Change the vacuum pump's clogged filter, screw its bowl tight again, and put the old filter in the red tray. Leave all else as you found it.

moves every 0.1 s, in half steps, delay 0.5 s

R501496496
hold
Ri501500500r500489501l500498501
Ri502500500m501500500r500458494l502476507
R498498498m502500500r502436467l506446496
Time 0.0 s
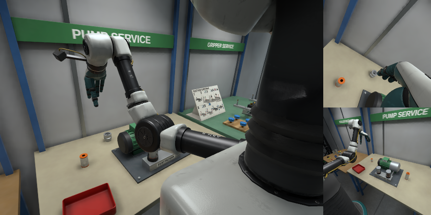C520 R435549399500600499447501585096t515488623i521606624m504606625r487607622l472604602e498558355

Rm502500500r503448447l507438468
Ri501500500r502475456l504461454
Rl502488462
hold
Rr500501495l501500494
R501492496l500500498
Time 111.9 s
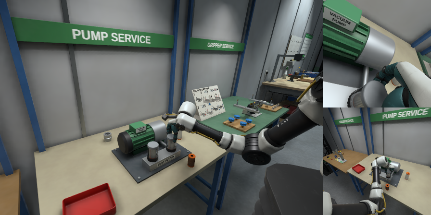C520 R519614441499600499476501597049t516515624i524580625m506579625r490541557l478541551e596588381

R502494500500540498500
R502494500500538500500
R502494500500538500500
R502494500500540498500t505534491i499487498
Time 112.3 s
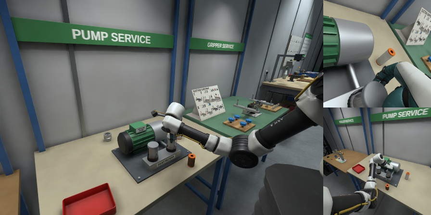C520 R519614441499600500527500596049t514515624i524579625m507578625r490543556l478542551e579586375

R502494500500540498500
R502494502500540498500
R504494503500540500500
R504494503498554500500t507534491i498487498
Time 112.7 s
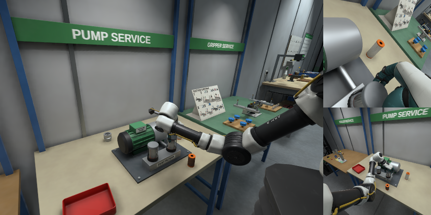C520 R519614441499600500551500586049t513515624i524579625m507579625r490543556l478542551e572582375

R504494503498578500500
R504492503500580498500
R504492501500550498500
R504492501500520500500
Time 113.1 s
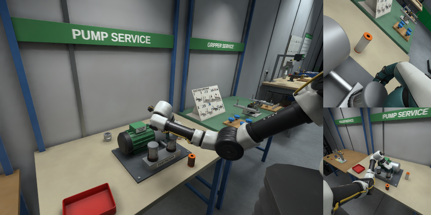C520 R519614441500600500573500569049t513515624i524579625m507579625r490543556l478542551e565577376

hold
hold
R504496503t506529493i499489498m499488497
R504498503t502513498i500495499m500495499
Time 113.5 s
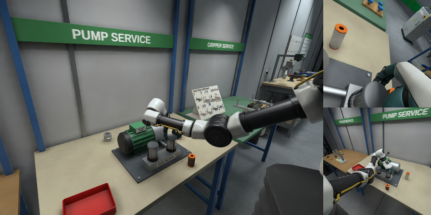C520 R519614441500600501595500530049t514515624i523579625m506579625r490543556l478542551e555565380

R504498503500494500500t500499500i500501500m500501500
R504498501498484500500t500497500i500503500m501503500
R502498500498460500500t501496500i500505500m501505500
R502498498498434500500t502493500i500507500m501508500r500499504l500499503
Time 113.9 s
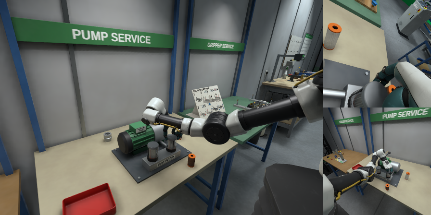C520 R519614441500600500596500528049t514515624i523579625m506579625r490543556l478542551e555565380

R501498494500408500500i500504500m500504500
R501496494500392500500t501497500r500498507l501498506
R503496495502386498500t501501500l501499503
R502496498502386500500r500501503l500500502
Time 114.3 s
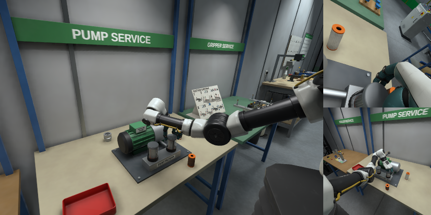C520 R519614442499600500592500540056t513510624i523582625m506581625r490543556l478542551e557568380

R500496498500384500500t500502500r500500502l500500502
R500496498500382500500r500500502
R500496498500384500500t500501500
R501496496500384502500l500500502
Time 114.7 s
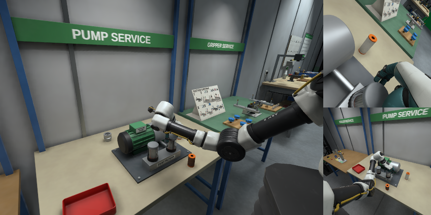C520 R519615442500600500553501585065t515505624i523586625m506586625r490541561l478540555e569580376

R499496496500384502500r500499501
R501496496498384502500
R500496498498392502500l501500501
R500496500498402502500
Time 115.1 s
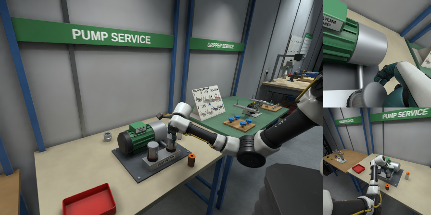C520 R519615442501600500476500597064t515507624i523586625m506586625r490541565l478540558e590588378

R498496500498406502500
R498494500498408502500
R500496500498408500500
R500496500498406500500
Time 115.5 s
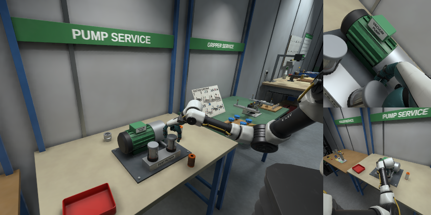C520 R519615442501600501414500550063t515508624i523586625m506586625r490540566l478540559e609582392

R498494500498404500500
R498494498498408500500
R499494496498416500500
R501496496498420500500
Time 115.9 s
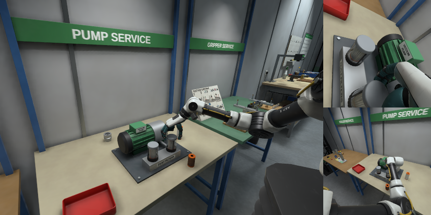C520 R519615442500600501401500488063t515508624i523586625m506586625r490540566l479539560e611572403

R501494494498440500500
R501492494500468500500
hold
hold
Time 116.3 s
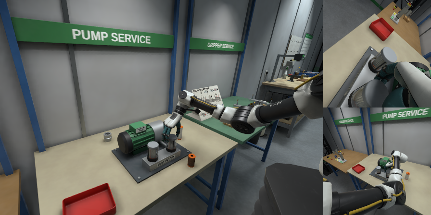C520 R519615442500600501433500426063t515508624i523586625m506586625r490540566l479539560e588565405

hold
R501496494500502498500t500506500i500495500m500495500
hold
R501496496500504500500i500495500m500495500
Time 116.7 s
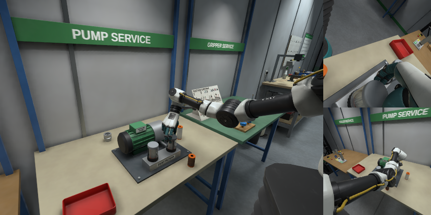C520 R519615442499600500455500411063t515508624i523586625m506586625r490540566l479539560e576560404

Rt500504500i500495500m500495500
R504496499500504500500t500504500i501500500m500499500
R505496497500504500500t500500501
R503496496500508500500t501511499i499494500m500494499r500500499l500500499
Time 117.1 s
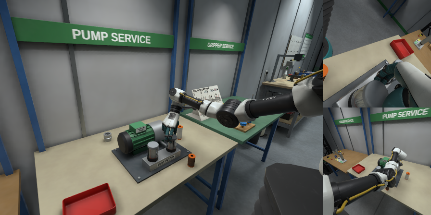C520 R519614442500600500455500411058t515510624i523584625m506583625r490540566l479539560e576560404

R503496496500512500500t502523496i498487499m500487497r500500497l500500497
R502496498502534500500t503532492i498483498m499483496
R502496498502558500500r500500497
R504496499502578500500t503531492i499482497m499482496r500500497l501501498
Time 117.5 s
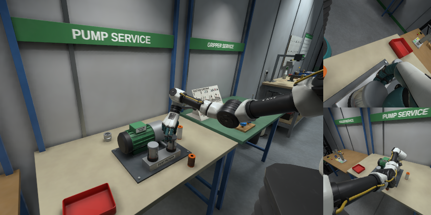C520 R519615442500600500452500412053t515514624i524582625m506582626r490540566l479539560e577560404

R504496499500592500500l501501498
R502496498500598500500i498481497r500500497l501501498
R500496498500598502500m500482495r500500497l500500498
R501496496502594502500
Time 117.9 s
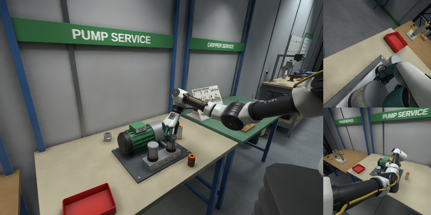C520 R519615442500600501434501425049t515516624i524581625m506580625r490540563l479540557e587565405

R501496496502592502500t501531492r500501497l500500498
R500496498500592500500
R498496498500596500500
R498496498500604500500r499501499l500501498
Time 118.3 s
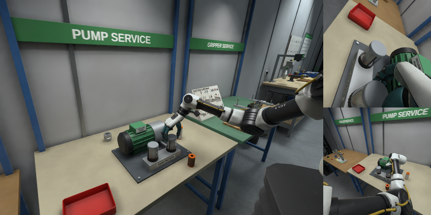C520 R519615442501600500402501479049t516516625i524580625m506579625r490540560l479541554e608570405

R500496500502612500500
R500496500502618498500
R500496500502612498500i499483497m500484496r500502499
R498496500500590498500
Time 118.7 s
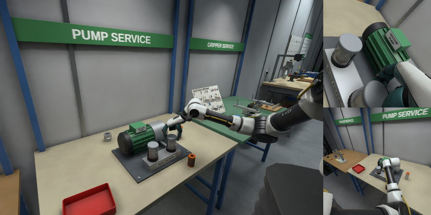C520 R519615442500600499409500542049t516515625i524580625m506579625r490541557l479541552e612578397

R500494500500564498500
R500494500500540498500
R502494500500526498500
R502494500500520498500
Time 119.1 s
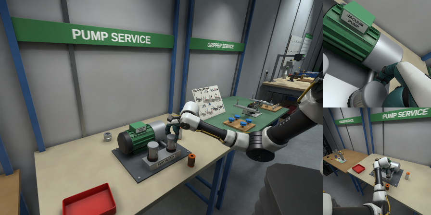C520 R519615442499600500464500593049t515515625i524579625m506578625r490542556l478542551e597588381

R500494500500518498500t504533491i498485497m500485496
R500494500500518500500
R500494500500518500500
R500494500500518500500
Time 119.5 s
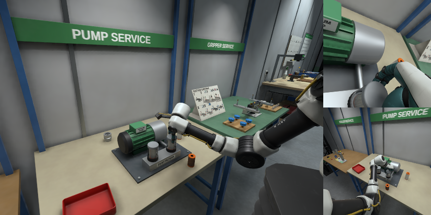C520 R519615441499600500496500600049t514514624i524578625m506578625r490543556l478542551e588588377

R500494500500518500500
R500494500500518500500
R500494500500518498500
R500494500500518500500
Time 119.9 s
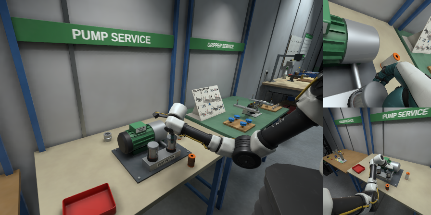C520 R519615441500600500509500600049t514514624i524578625m507578625r490543556l478542551e584587376

R502494500500524500500t506534492
R502494500500538500500
R500494500500546500500
R500494500500538500500
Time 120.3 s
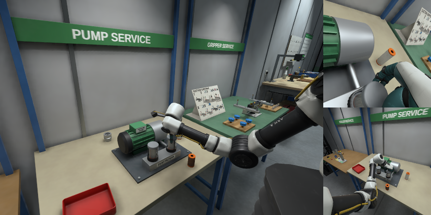C520 R519615441500600500523500597049t514514624i524578625m507578625r490543556l478542551e580586375

R502496498500484500500
Rt509534492i497485498m499485496
hold
hold
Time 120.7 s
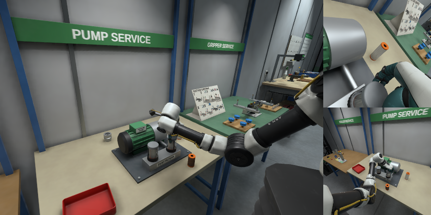C520 R519615441499600500545500589049t513514624i525578625m507578625r490543556l478542551e574583375

hold
R498496500500506500500
R500496498500514500500t502535491m500487496
R500496498500516500500
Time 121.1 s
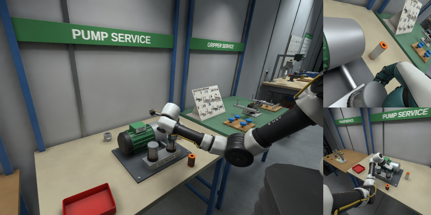C520 R519615441499600500539500592049t517514625i523579625m506577625r490543556l478542551e576584375

R500496498500516500500
hold
R502496498t507534491m500485496
hold
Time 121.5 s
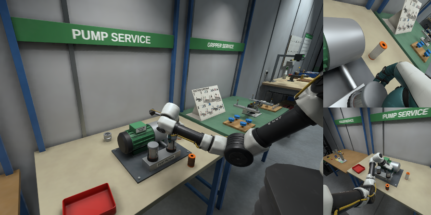C520 R519615441499600501542500591049t515514624i523579626m506578625r490543556l478542551e575584375

hold
R502496498500506500500t509534491
R502496498500508500500
R502496498500510500500
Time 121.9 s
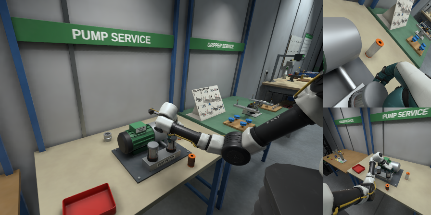C520 R519615441499600501548500588049t513514624i524578626m507579625r490543556l478542551e573583375

R502496498500508500500
R502496498500506500500
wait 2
R502496498500506500500
R502496498500508500500t509534491m499485496
